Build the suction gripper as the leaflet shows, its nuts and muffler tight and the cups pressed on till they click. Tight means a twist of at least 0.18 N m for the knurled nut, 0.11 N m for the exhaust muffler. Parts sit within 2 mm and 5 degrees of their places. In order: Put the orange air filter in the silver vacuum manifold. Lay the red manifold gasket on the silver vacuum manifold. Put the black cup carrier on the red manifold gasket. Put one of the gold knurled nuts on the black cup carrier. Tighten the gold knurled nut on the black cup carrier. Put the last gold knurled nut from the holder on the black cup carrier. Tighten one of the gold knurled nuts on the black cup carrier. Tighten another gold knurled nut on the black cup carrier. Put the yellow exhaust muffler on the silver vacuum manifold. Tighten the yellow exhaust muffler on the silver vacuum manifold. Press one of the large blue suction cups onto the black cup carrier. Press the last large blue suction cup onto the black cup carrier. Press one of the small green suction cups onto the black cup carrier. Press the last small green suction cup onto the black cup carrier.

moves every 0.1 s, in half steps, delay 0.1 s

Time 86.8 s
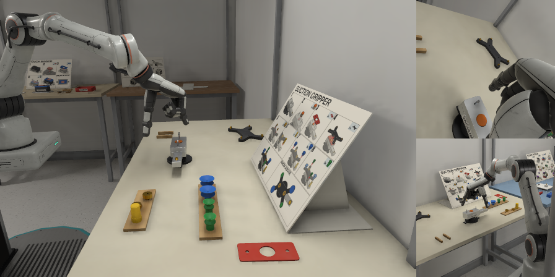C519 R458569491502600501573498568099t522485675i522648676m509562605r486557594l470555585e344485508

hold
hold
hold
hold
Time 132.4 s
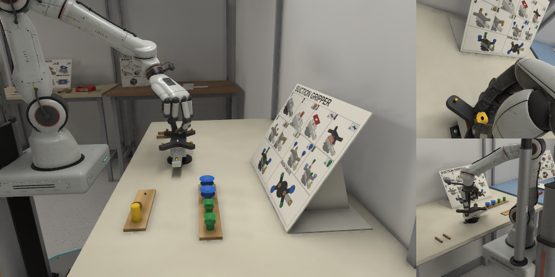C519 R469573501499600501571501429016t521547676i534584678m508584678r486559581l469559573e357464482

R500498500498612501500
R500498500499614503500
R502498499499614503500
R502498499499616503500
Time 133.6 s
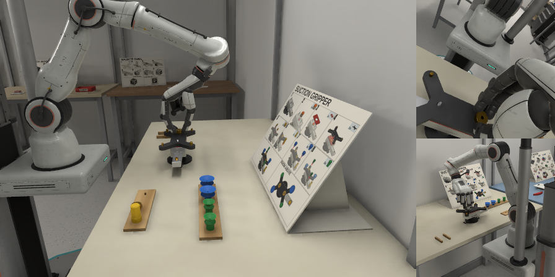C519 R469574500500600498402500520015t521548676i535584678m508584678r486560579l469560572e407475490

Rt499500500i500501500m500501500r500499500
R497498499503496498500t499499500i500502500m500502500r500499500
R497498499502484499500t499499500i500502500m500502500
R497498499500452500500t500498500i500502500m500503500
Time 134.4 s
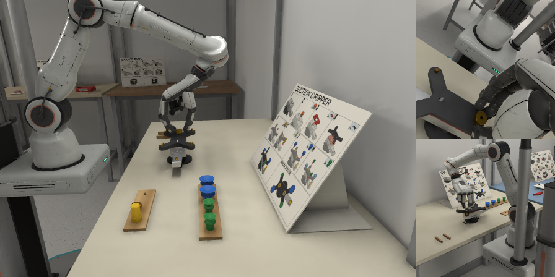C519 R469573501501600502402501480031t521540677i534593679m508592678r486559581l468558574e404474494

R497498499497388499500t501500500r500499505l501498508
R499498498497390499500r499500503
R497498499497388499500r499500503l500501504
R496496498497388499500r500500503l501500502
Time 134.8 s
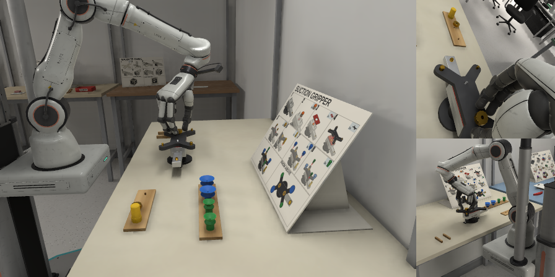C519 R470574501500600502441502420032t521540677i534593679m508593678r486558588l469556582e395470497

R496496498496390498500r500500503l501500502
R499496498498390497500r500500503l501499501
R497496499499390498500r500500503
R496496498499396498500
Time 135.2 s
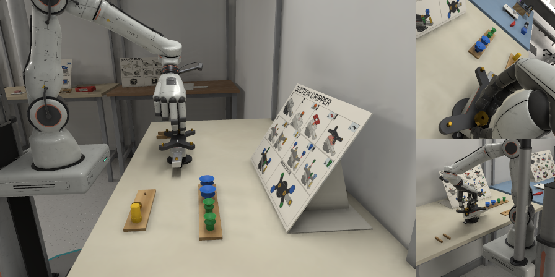C519 R470574501499600501521502402032t521540677i534593679m508593678r486558592l470556584e374465490

R496498498501406497500t500504500i500495500m501497500
R497498499501440497500t500509500i500490500m501492500
R499496498501474497500t500512500i500493499m500489500
R502498499501490497500t500505500i500493499m500495500
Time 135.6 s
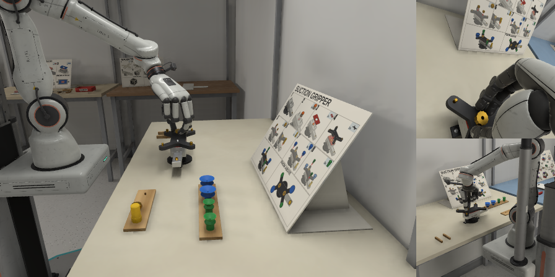C519 R469574501498600501576502435025t521543677i534589679m509590678r486558594l470555584e355464482

R499500498499502498500t500501499i500497499m500499499
R499500498499540498500t501507497i499495499m500497498r500500498l500500499
R500500500500580500500t501514496i498493498m499494497r500500496l501500496
R501500502500602500500t501516495i498492497m499493497r500500496
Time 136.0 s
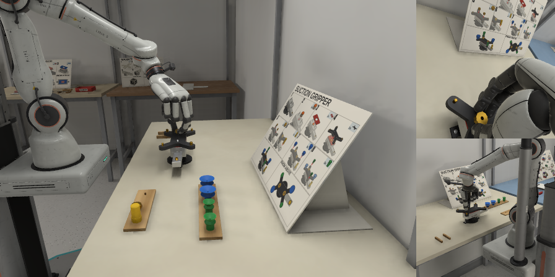C519 R469573501499600501570501429018t521546677i534585678m509586678r486558593l470555584e357464482

R502500499498610501500t502516495i498491497m500493497r500500496l501501496
R502500499499614503500r500500496l501501496
R500500500501614504500m500493497r500500496
R500500500501614502500r500501496l500501497
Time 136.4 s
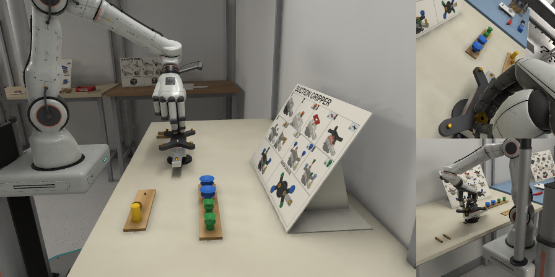C519 R470573501501600501496501400016t521548676i534584678m509586678r486557588l470556579e380466493

R500500500501616502500r499501496l500501497
R499500498502614503500
R499500498502614503500r499501496l500501497
R499500498503614501500
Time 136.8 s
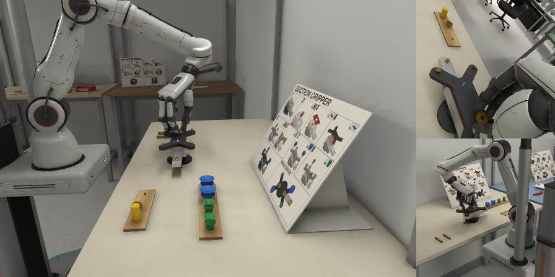C519 R470573501501600500421501439016t522548676i534585678m509585678r486558583l470557575e400472497

R498500497503612501500
R498498497504604499500t501515496i498490497r500502498l500501499
R499498498503590498500t501511497i499493498m500495498
R497498499503552498500t500504499i500498499m500498499r500501500
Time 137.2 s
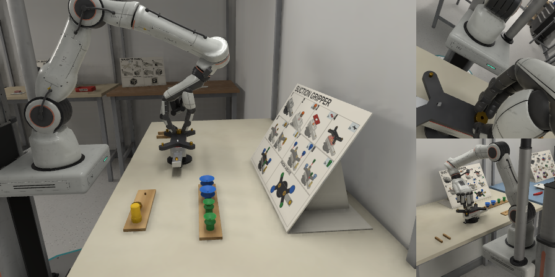C519 R469574500500600499402500520016t522548676i534585678m509585677r486559580l469558573e406475490

R497498499503512498500t500499500i500501500m500501500r500499501l500499501
R497498499502494499500i500502500m500502500
R497498499502492499500t500499500i499502500m500502500
Rt500498500i500503500m500503500l501500500
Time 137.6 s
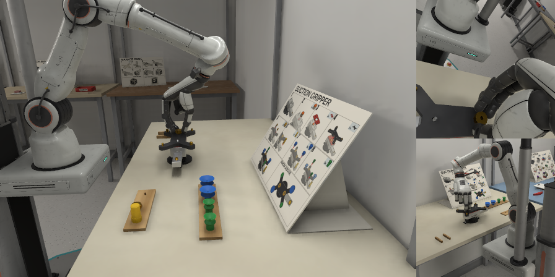C519 R469573500500600500409501541019t522546677i534586678m509586678r486559581l468558573e405474487

Rt500495500i500507500m500506500r500499502l501499502
Rt500493500i500506500r500500505l502498504
Rt500496500r500499505l501498508
R499500498r500499509
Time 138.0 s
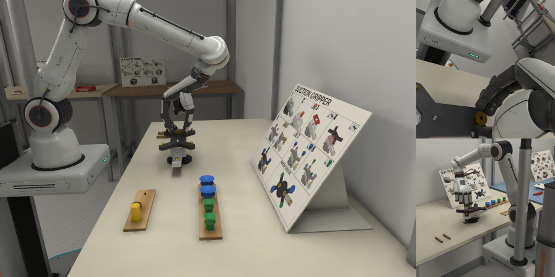C519 R469573501501600500408501539030t522541677i534592678m509592677r486558583l469557575e405474487

Rl500499505
Rr500500506
R497500499r500500503l501500502
Rl501500502
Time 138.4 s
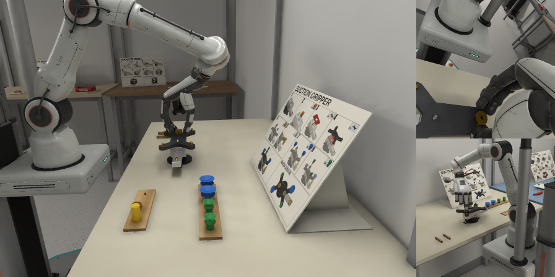C519 R469574500501600500408501539032t522540677i534593678m509593677r486557592l469555583e405474487

hold
Rl500500501
hold
R498498497500478500500
R499498498500438500500
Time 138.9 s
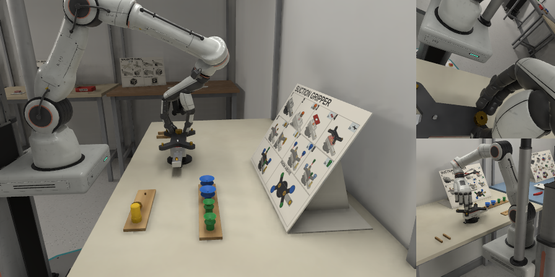C519 R469574501501600500408501539032t522540677i534593678m509593677r486557594l470555585e405474487

R498500501500410500500
R499500503497396499500
R498500501497392499500
R498498501498390501500
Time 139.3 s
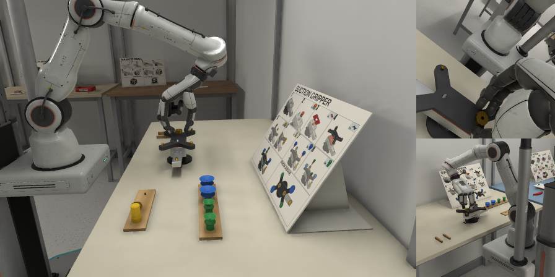C519 R469574500501600501402502480032t522540677i534593678m509593677r486557594l470555585e405474493

R497498499497392499500
R497498499497390499500
R497498499497388499500
R497496499497390499500
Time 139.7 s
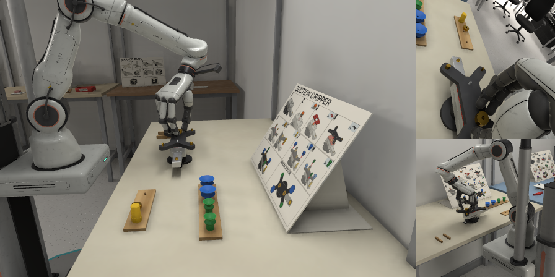C519 R470574501500600502450502414032t522540677i534593678m509593677r486557594l470555585e393470497

R496496501499390498500
R494498499499390498500
R496498498501392497500
R497496499501400497500
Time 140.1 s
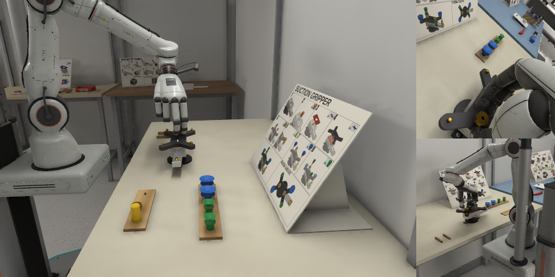C519 R469574501498600501531501405032t522540677i534593678m509593677r486557594l470555585e371464489

R497496499501424497500t500505500i500493500m500495500
R497496499501460497500t500511500i500488500m500490500
R499498498501484497500t500508500i500492500m500493501
R499500498501492497500t500504499i499498499m500499500r500500499l500500499
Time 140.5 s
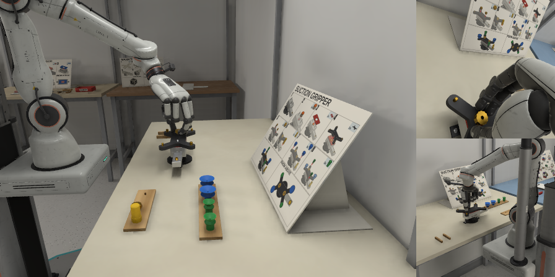C519 R469574501498600500577501436023t522544677i534588679m509588678r486557594l470555585e355464481

R499500498502520499500t500508497i499497498m500498498r500500496l501501497
R502500499500562500500t501514495i498494497m499495496l501501496
R503500501500594500500r500500496l501501496
R503500501500608500500t502515496i499492498m500495499r500500496l501501496
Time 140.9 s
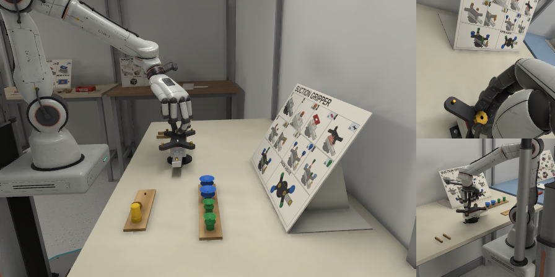C519 R469574501499600501564501423017t521547676i534586678m509585677r486557591l470556582e360464483

R502500499499614503500r500500496
R502500499499614503500r500501496l500501497
R503500498499616503500m500495498r500501496l500501497
R501500497502614503500
